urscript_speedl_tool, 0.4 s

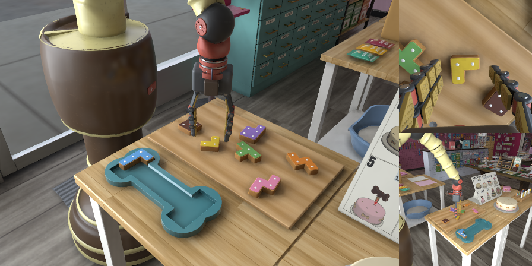R 34 500 712, -1 100 1, -99 -1 11, 72. Camera 569, 1 58 81, 100 -1 0

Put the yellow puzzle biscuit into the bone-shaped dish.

speedl(in_tool([-0.001, 0.001, 0.019, 0.00, 0.00, 0.03]), a=5)
rq_move(116)
